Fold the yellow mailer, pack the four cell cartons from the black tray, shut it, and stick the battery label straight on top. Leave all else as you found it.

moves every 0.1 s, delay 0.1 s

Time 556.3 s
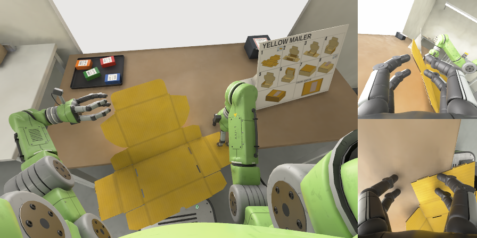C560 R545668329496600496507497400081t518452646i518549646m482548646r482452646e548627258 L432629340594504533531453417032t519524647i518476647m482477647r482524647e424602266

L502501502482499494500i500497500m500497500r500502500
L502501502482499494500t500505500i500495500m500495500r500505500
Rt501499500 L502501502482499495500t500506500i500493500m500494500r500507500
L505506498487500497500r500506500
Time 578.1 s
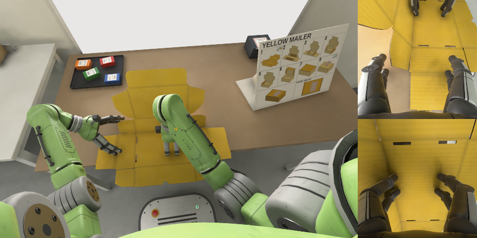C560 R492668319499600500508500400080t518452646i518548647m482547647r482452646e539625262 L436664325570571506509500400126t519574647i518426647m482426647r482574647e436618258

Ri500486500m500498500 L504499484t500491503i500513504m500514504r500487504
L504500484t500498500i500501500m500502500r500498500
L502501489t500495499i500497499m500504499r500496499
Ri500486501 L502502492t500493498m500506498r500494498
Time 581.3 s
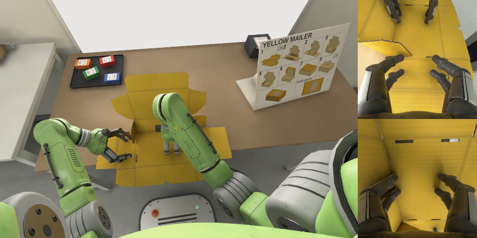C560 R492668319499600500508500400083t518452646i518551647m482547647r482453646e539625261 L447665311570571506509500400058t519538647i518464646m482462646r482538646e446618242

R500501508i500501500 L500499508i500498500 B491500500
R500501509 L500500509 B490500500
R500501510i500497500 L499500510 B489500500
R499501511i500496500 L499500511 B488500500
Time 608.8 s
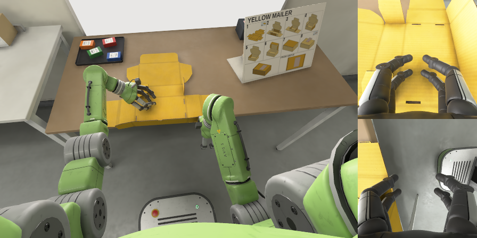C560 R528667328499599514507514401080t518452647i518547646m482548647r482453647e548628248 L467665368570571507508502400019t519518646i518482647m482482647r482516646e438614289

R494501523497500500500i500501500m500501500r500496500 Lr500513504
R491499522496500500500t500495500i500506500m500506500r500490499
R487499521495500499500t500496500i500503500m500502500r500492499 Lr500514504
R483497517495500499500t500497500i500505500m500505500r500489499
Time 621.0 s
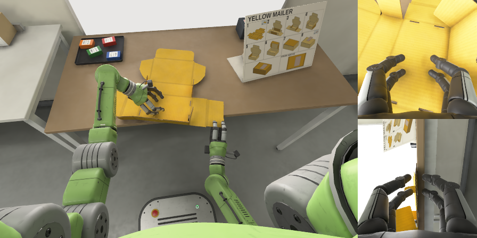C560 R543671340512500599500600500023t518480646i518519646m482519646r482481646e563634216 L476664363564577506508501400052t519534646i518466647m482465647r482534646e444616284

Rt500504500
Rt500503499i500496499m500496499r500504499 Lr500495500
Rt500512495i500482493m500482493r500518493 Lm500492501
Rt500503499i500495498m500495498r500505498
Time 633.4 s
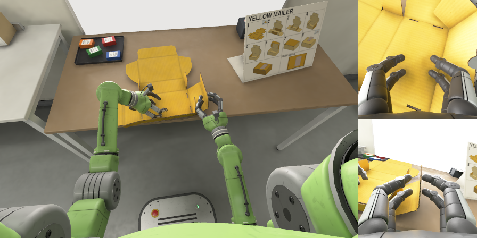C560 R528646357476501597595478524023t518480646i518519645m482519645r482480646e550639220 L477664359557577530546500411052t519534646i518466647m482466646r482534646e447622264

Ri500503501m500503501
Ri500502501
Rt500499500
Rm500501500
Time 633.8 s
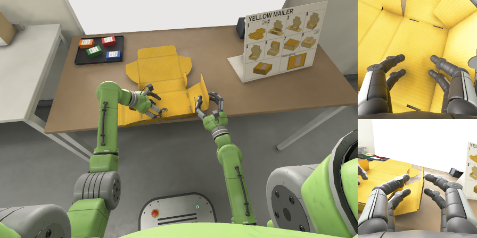C560 R528646357476501597595478524030t518477646i518523646m482523646r482477647e550639220 L477664359557577530546500411052t519534646i518466647m482466646r482534646e447622264

Lm500498500
hold
R499499499499500500500t500495500i500505500m500505500r500495500 Lm500498501
R498496499495500499500t500493500i500507500m500507500r500493500
R498491500493501498500
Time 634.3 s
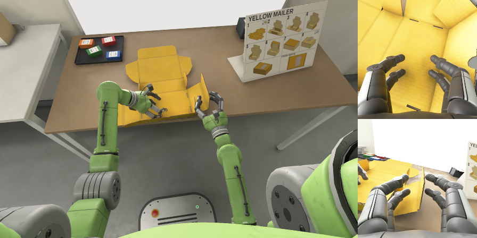C560 R528645357476504597594478524039t518472646i518527647m482527647r482473647e550638220 L477664359557577530546500411052t519534646i518466647m482466647r482534647e447622264

R498489500492502498500 Lr500505501
R497487500492502498500t500498500i500502500m500502500r500497500
R496485501492502498500t500498500i500502500m500502500r500497500
R497485501491502498500i500502500m500502500 Lm500499500r500506501
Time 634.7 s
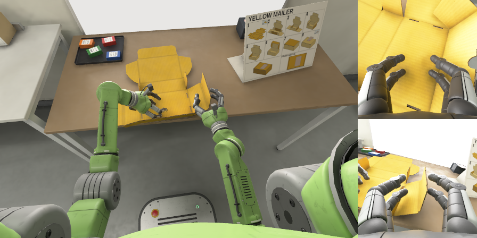C560 R527641358478514597594478525046t518469646i518531647m482531647r482469647e551632221 L477664359557577530546501411052t519534646i518466647m482465647r482534647e447622264

R498486501490503498500t500497500i500503500m500503500r500497500
R498484501489503497500i500503500m500503500
R498484500489502496500r500498500
R499488500493496493500
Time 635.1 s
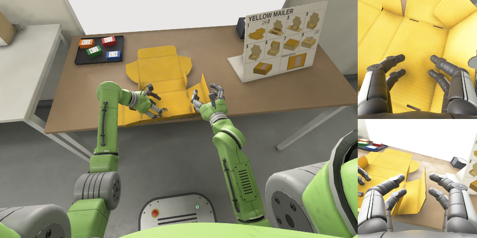C560 R526635358483531593594477525052t518466646i518534647m482534646r482466647e553628225 L477664359557577530546500411052t519534646i518466647m482466647r482534647e447622264

R499493500497490491500t500499500i500501500m500501500r500499500
R498496500500487490500i500501500m500501500r500499500
R497496500501487491500
R498497500501491495500
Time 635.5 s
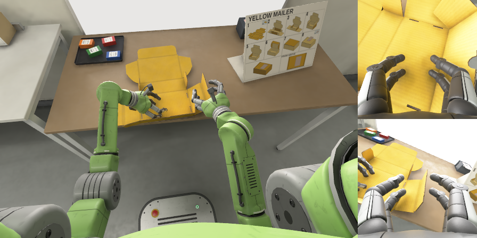C560 R525633358474536590586467538053t518465646i518535647m482535646r482465646e550627227 L477664359557577530546500411052t519534646i518466647m482466647r482534647e447622264

hold
Re500496499
Rt500499500i500501500m500501500r500499500e500501501
R500498499500496497500 L500499498
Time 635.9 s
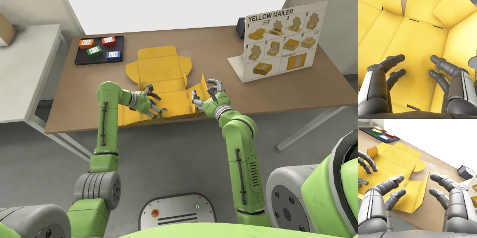C560 R524633358470536588583464542054t518465646i518535647m482535646r482465646e549628228 L477664359557577530546500411052t519534646i518466647m482465647r482534647e447623264

R499497500500491493500e495509510 L498492498e500501499
R499496500500491493500 L498490499
R499498499500495497500 Lm500501500r500498500
Lr500495499
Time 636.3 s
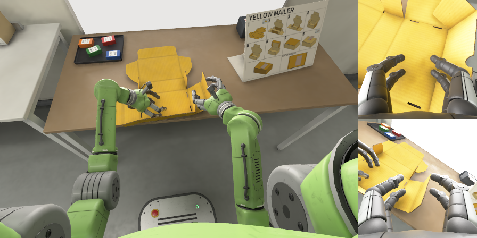C560 R524631358465539585576458550055t518464646i518535647m482535646r482465646e548629230 L476660359557577530546500411052t519534646i518466647m482465647r482539648e447621264

R500500499
R500500499500498499500 L500497500
R500499499500500500500 L500499499
hold
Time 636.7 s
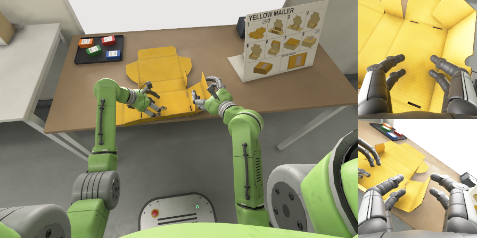C560 R524631358463539585574458552055t518464646i518535647m482535646r482465646e547629231 L476660359557577530546500411052t519534646i518466647m482466647r482535647e447621264

L500501499
hold
hold
R499500500499500499500 L500498499
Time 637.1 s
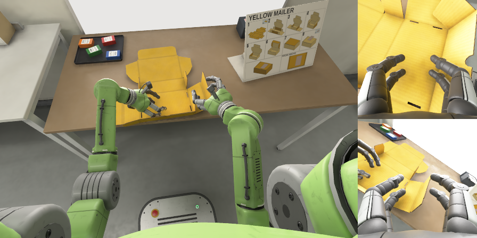C560 R524631358464539585575458551055t518464646i518535647m482535646r482465646e548629231 L476660359557577530546500411052t519534646i518466647m482466647r482535647e447621264

R496498501495498496500 L497489501
R493495502491496493500t500499500i500501500m500501500r500499500 L494478501500501501500t500501500i500499500m500499500
R493495503489496492500 L489472496498503505500
R493495504488496491500 L487471491496506510500t500501500i500498500r500501500
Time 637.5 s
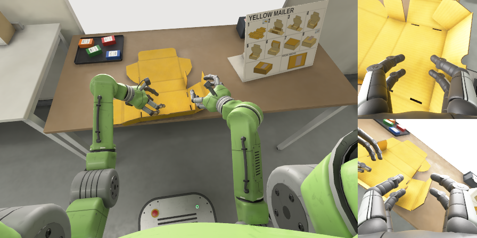C560 R522630359464548580571458557056t518464646i518536647m482536646r482464646e548628235 L474654359556578529545501411053t519535646i518466647m482465647r482535647e447619265

R493495503487495491500i500501500m500501500r500499500 L486471488496508512500
R492495503488495491500t500499500i500501500m500501500 L486473487496508512500t500501500m500499500
R492495503488496491500r500499500 L484483481496507511500r500501500
R492495503488496491500i500501500m500501500r500499500 L483493474496506509500m500499500
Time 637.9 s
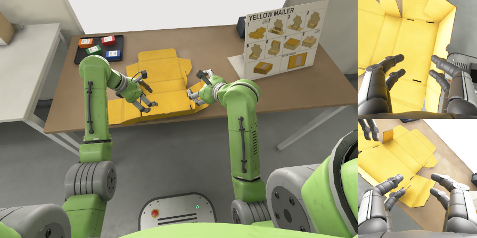C560 R518629360468568566560461570058t518463646i518537647m482537646r482464646e547623251 L467643353544588519535503406055t519536646i518464647m482465647r482535647e446611267

R492494503488495491500i500501500 L482499470497505507500
R492495503488495491500t500499500i500502500m500502500r500498500 L482500469497504506500t500501500i500499500m500499500r500501500
R490498503487496491500 L483501469497504506500e500502484
R488501503487496491500t500498500 L483500469497505507500m500499500r500501500
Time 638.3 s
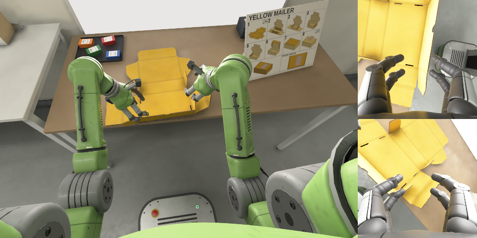C560 R515628361474582551550467580060t518462646i518538646m482538646r482462646e544616265 L460643340536592514529503404056t519536646i518464647m482464647r482536646e446610260

R486502503488495491500i500501500 L482501468497505507500e500504484
R487503502488495491500i500501500m500501500r500499500e488487529 L482502468496505506500t500501500i500499500m500499500r500501500
R487503502488496491500 L483507469496504506500
R487503502488496491500t500499500i500502500m500502500r500498500 L486511470497504507500i500499500m500499500r500501500
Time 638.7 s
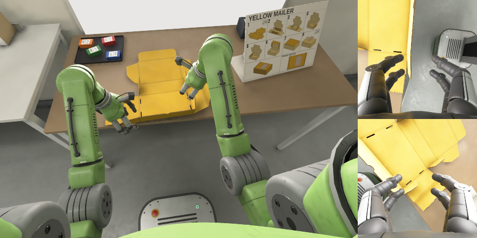C560 R509631362483593533541476588062t518461646i518539646m482539646r482461646e539610277 L452644328528596508522502403058t519537646i518463647m482463647r482537646e447612251

R487503502489495491500 L488514470497505507500
R487502502489495491500t500498500i500502500m500502500r500498500 L489515472497504506500e503509481
R487504502488496491500 L492520480498503504500
R488504503489495492500 L495527490e502515491
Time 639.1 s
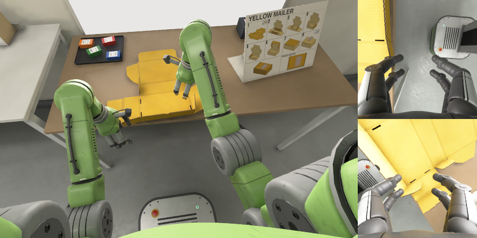C560 R504632363494599516532487594065t518459646i518541646m482540646r482460646e533601287 L447651317520598504517501401058t519537646i518463646m482463647r482537646e448616243

R491505502493490494500i500501500 L497531496499500500500e501510493
R495505499498484497500t500499500m500501500r500499500 L497529497
R498505498500482499500i500501500 L499517497
R499505498500482500500i500501500m500501500r500498500 L500505498
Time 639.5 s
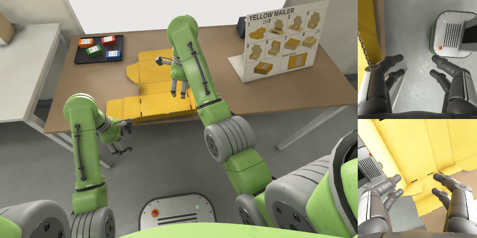C560 R502634363498600509512491599067t518459646i518541646m482541646r482459646e531599290 L446662315521598503517500401058t519537646i518463646m482463647r482537646e449620240

R498506499500482500500m500501500r500499500
R497506500500482499500t500499500i500501500m500502500r500499500
R497506500500481499500i500501500
R498505500500481499500r500499500
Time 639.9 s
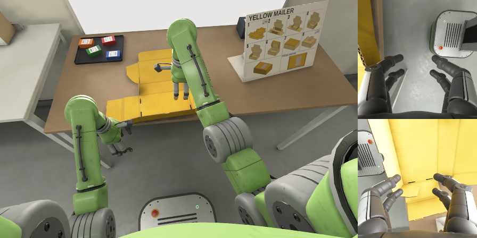C560 R500637363497600508489492599068t518458646i518542646m482542646r482458646e530600291 L446662316521598504517500401058t519537646i518463646m482463647r482537646e449620240

R499505499499482499500i500501500
R499506499499482499500t500499500i500502500r500499500
R498506499500482499500
R497506500500482499500t500498500m500501500r500498500
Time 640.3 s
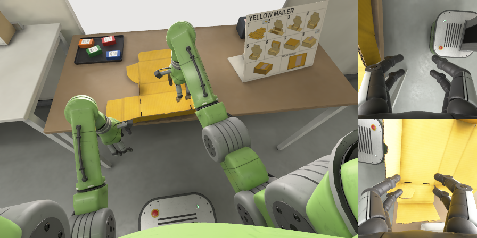C560 R499639363497600506462493592070t518457646i518543646m482543646r482457646e530602292 L446662316521598504517500401058t519537646i518463646m482463647r482537646e449620240

R497506500500482499500
R497506499500482499500i500501500
R497506499500482499500m500501500
R498506500499482499500i500501500
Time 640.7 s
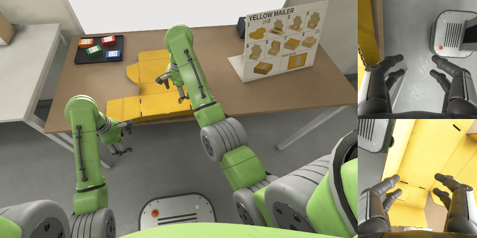C560 R498642363497600505439494579072t518456646i518544646m482544646r482456646e529605293 L446662316521598504517500401058t519537646i518463646m482463647r482537646e449620240

R498506500499482499500m500501500
R498505500500482500500t500499500i500501500m500502500r500499500
R497506499500482500500
R498506498500482499500i500501500
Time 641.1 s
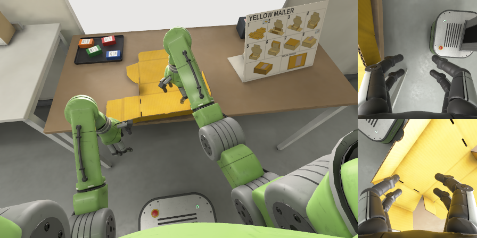C560 R497645364497600503420496560074t518455646i518545646m482545646r482455646e528606294 L446662316521598504517500401058t519537646i518463646m482463647r482537646e449620240

R498505499500481499500r500499500
R497504499500481499500t500499500i500501500r500498500
R497505499500482499500i500501500
R498506499500482499500t500499500i500502500m500501500
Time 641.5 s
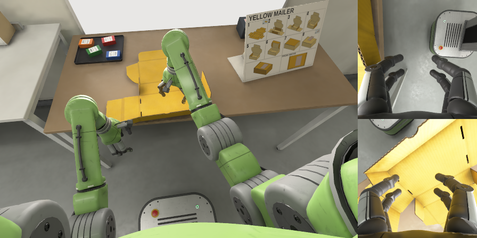C560 R496647363498600502407497536075t518454646i518545646m482545646r482454646e527608295 L446662316521598504517500401058t519537646i518463646m482463647r482537646e449620240

R498506500499482499500
R497505500499482499500t500499500m500502500
R498506499500482499500
R498505499500482499500t500499500i500501500r500499500
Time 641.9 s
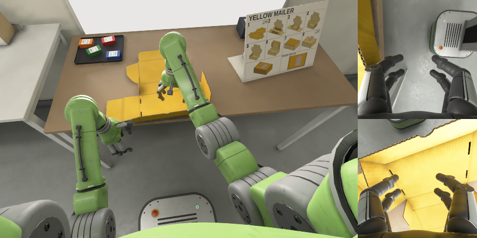C560 R494651363499600500400499506077t518453646i518547646m482547646r482454646e526610296 L446662316521598504517500401058t519537646i518463646m482463647r482537646e449620240

R498505499500482499500
R498506500500483499500
R499514500500489500500
R500522499
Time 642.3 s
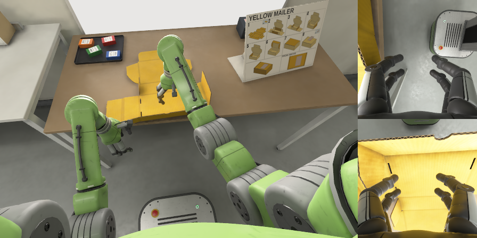C560 R494653364500600500401500485078t518453646i518547646m482547646r482453646e525612297 L446662316521598504517500401058t519537646i518463646m482463647r482537646e449620240

R501526498
R500524499
R500514499
hold
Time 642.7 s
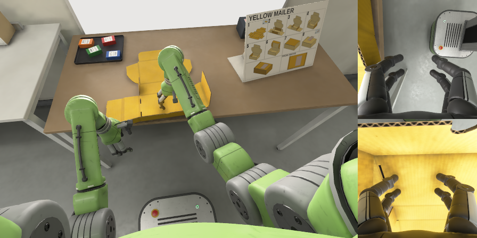C560 R494664364500600499401500483079t518453646i518547646m482547646r482453646e526617296 L446662316521598504517500401058t519537646i518463646m482463647r482537646e449620240

hold
hold
hold
hold
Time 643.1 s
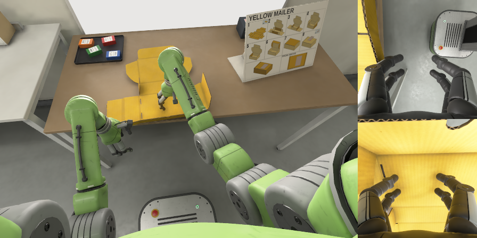C560 R494664364500600500401500483079t518453646i518547646m482547646r482453646e526617295 L446662316521598504517500401058t519537646i518463646m482463647r482537646e449620240

hold
hold
R502505501
R504510503
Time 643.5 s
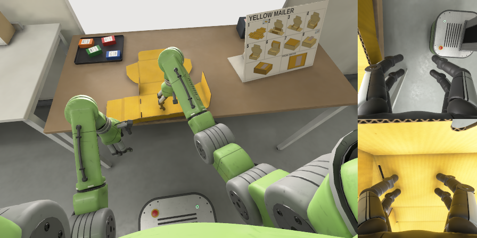C560 R494664364500600500401500483079t518453646i518547646m482547646r482453646e526617295 L446662316521598504517500401058t519537646i518463646m482463647r482537646e449620240

R504510502
R502508500500501500500 L500500501t500503500i500497500m500497500r500503500
R501510499r500499501 L497501510500500498500t500504500i500496500m500496500r500504500
R501512499 L494501520501501497500t500502500i500497500m500497500r500503500
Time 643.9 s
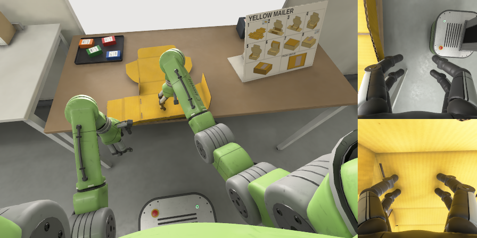C560 R494666365500600501401500484079t518453646i518548646m482548646r482453646e526618297 L446662317521598504517500401061t519539646i518462647m482461647r482539646e449620241

R502513499m500500501 L495503524t500506500i500492500m500493500r500507500
L497504524500500499500t500502500i500495500m500497500r500502500
Ri500500502r500499502 L499503523t500507500i500490500m500493500r500507500
L501501523t500502500i500494500m500498500r500502500
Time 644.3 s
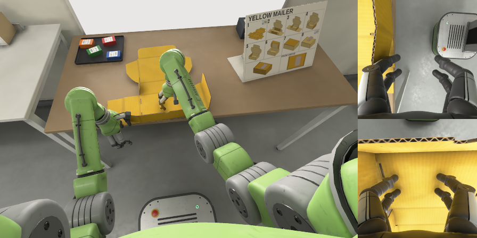C560 R494666366499600501401499484079t518453646i518548646m482547646r482453646e526618297 L444663328524597504516500401073t519544646i518455647m482456647r482544647e446620253

L505500522t500507500i500489499m500493500r500507500
L509500520t500506500i500488499m500494500r500506500
L513499518i500489499
Ri500500501m500501500 L515498517
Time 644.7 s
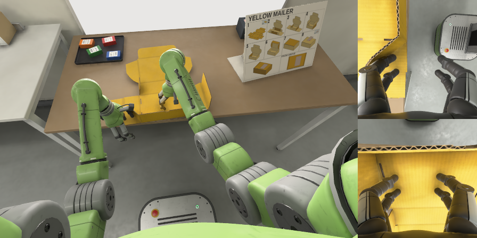C560 R494666366499600501401500484079t518453646i518548646m482547647r482453646e526618297 L447663336524597504516500401091t519551646i518445646m482449647r482551647e446619260

L518498514
Rr500498501 L521498510t500498500i500500499m500501500r500499500
L521497508i500502500
L520498506t500495500m500502500r500497500
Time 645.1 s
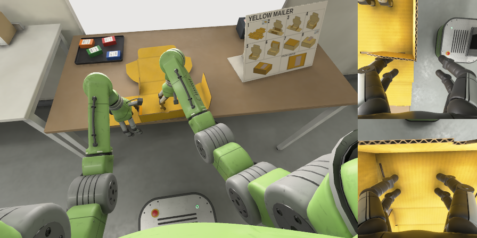C560 R494666366499600501401500484079t518453646i518548646m482547647r482453646e526618297 L455662340523597504516500401090t519550646i518444646m482449647r482551647e447618263

L518499504i500507501m500504500r500495500
L517499502t500495500i500509501m500507500r500495500
L514499500t500494500i500501500m500504500r500495500
Rm500502500 L511499500t500493500i500498500m500506500r500493500
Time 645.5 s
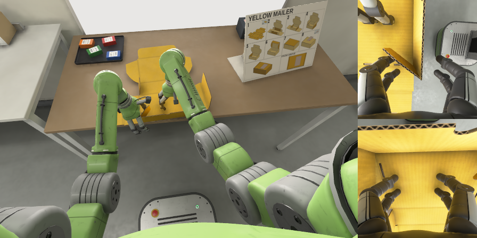C560 R494666366499600501401500484079t518453646i518548646m482547647r482453646e526618297 L461661341524597504517500401079t519545646i518451647m482454647r482547647e448618263

L507499503t500494500m500510500r500489500
L505500506t500494500m500512500r500488500
Rr500497502 L503500506t500490500m500512500r500488500
L503500504t500489500m500512500r500488500
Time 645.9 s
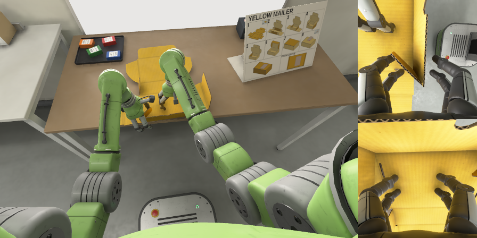C560 R494666366499600501401500484079t518453646i518548646m482548647r482453646e526618297 L464661342524597504516500401073t519537646i518448647m482464647r482535647e449617264

L503501503t500488500m500512500r500488500
L504501504t500488500m500513500r500489500
L504501504t500488500m500513500r500489500
L503501503t500499499i500507500m500504498r500496498
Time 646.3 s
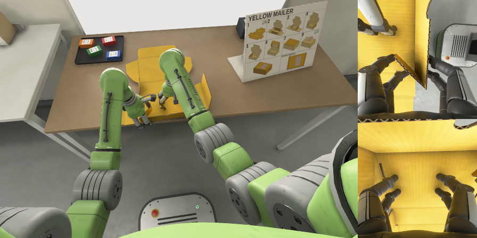C560 R494666366500600501401500484079t518453646i518548646m482548647r482453647e526618297 L465661343524597504516500401058t519521646i518448647m482478647r482521647e450617265

L502500502t500492496i500524499m500517492r500484493
Rm500500501r500496501 Lt500481490i500542493m500531482r500470483
Rm500500501 Lt500480490i500537492m500530484r500472484
Rm500499500 Lt500482493i500525492m500524489r500474487
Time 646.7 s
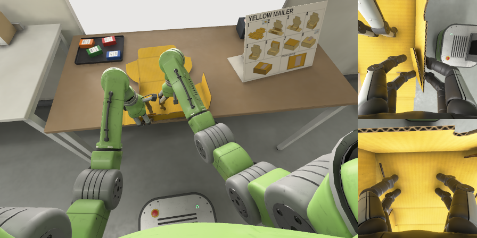C560 R494666366500600501401500484079t518453646i518547646m482548647r482453647e526618297 L466661343524597504516500401015t519509641i518478644m482491641r482507641e450617266

Lt500484494i500514495m500529485r500473486
Lt500484493i500513495m500532483r500472484
Lt500484491i500516492m500534479r500471481
Lt500485491i500516492m500532481r500473482
Lt500489494i500510495m500527486r500478487
Lt500492496i500506497m500523489r500482490
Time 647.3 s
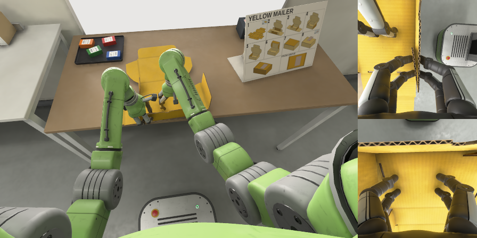C560 R494666366500600501401500484078t518453646i518547646m482548647r482453647e526618297 L466661343523597504516500401005t519506642i518485642m482490643r482505643e450617266

L501501502t500495498i500503499m500520491r500485492
L501502503t500497499i500500499m500517493r500488494
Lt500498499i500498500m500515494r500489495
Ri500501501r500496500 Lt500499499i500497500m500514495r500491496
Li500497501m500512496
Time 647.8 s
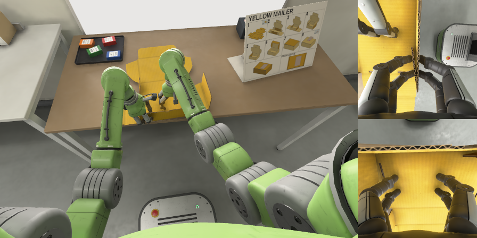C560 R494666366500600501401500484078t518453646i518547646m482548647r482452647e526618298 L466661344523597504516501401007t519507643i518483642m482490644r482506643e450617266

Li500495502m500514494
Ri500502502 Lt500499499i500498501m500508496r500494497
L502501502t500499500i500501499m500501499r500499499
Rr500496501 L502499503t500501500m500499500r500501500
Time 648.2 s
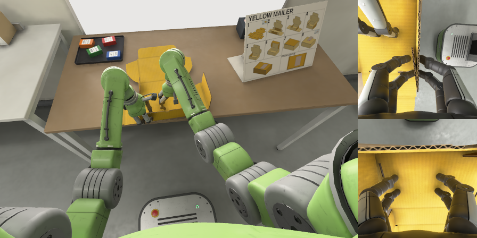C560 R494666366499600501401499484078t518453646i518547646m482548647r482452646e526618297 L466661344523597504516501401012t519508643i518479644m482490644r482507643e450617266

Ri500502501 L502498503t500501500i500500499m500498500r500501500
L502495503i500500499m500499500
L501489501500500499500t500501500i500499500m500499500
Ri500502501 L500484500500500498500t500505500i500495501m500495500r500504500e499496501
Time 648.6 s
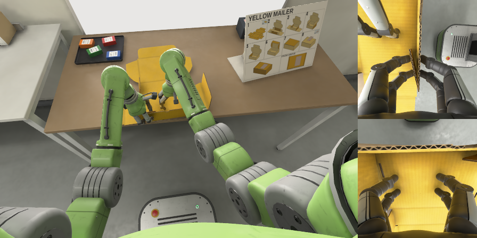C560 R494666366499600500401499484079t518453646i518547647m482548647r482453646e526618297 L466659344524597504516500401014t519510644i518480642m482488644r482510644e450615267

Rr500496502 L498482500500500498500t500516501i500485503m500487501r500517501
Ri500502501 L497481502500500496500t500510502i500489504m500493502r500513502
L495481506501500492500t500510502i500487503m500490502r500516502
L493481509501500490500t500506501m500492501r500508501
